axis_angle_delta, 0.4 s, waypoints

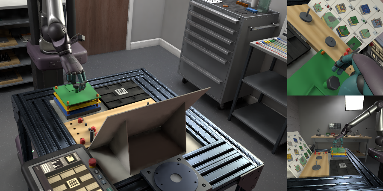R 518 -41 960, -1 -1 -100, 98 21 -1, 54, tips 15 12 125, 24 82 125, 6 82 125, -10 40 66, -22 39 60. Base. Camera 1597 -444 1643, -69 49 -53, 53 84 9

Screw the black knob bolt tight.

position: 0.1 0.0 0.2; rotation: 0.01 -0.01 1.00 42.6; gripper: 5.4; thumb: 0.0 0.0 0.0; index: 0.0 0.1 0.0; middle: 0.0 0.1 0.0; ring: 0.0 0.0 -0.1; little: 0.0 0.0 0.0
base: 0.0 0.0 0.0
